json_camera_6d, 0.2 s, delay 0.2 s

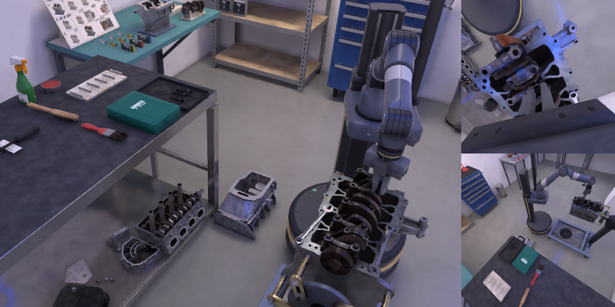R 427 100 1303, -2 80 59, 76 40 -52, 14. Base. Camera 1864, 2 -80 -60
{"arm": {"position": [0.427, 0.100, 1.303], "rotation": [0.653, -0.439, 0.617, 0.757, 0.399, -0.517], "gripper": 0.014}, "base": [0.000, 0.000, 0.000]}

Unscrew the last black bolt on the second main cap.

{"arm": {"position": [0.427, 0.100, 1.303], "rotation": [0.467, -0.518, 0.717, 0.884, 0.291, -0.366], "gripper": 0.000}, "base": [0.000, 0.000, 0.000]}
